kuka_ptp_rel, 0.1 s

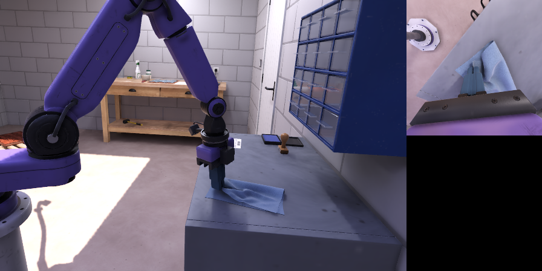R joints 20 -10 30 119 8 23 65, 487 -97 930, 16 2 -99, 98 15 16, 2. Camera 41 -550 1254, 62 73 -29, 77 -64 4

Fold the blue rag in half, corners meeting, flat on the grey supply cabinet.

PTP_REL {A1 2.38, A2 -1.93, A3 -0.92, A4 1.17, A5 3.55, A6 -0.50, A7 -7.21}
GRIP(0.0)
